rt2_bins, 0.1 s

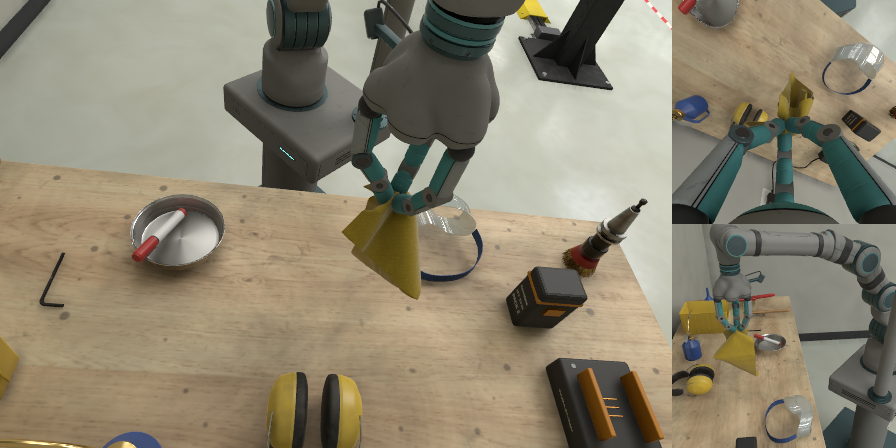R 346 510 305, 0 -1 -100, -71 71 -1, 2, tips 0 -9 180, 10 6 180, -10 7 179. Camera 666 662 654, -52 -36 -78, -70 70 15

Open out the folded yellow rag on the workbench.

0 128 128 128 128 128 128 221 128 128 128 128 128 128 128 128 128
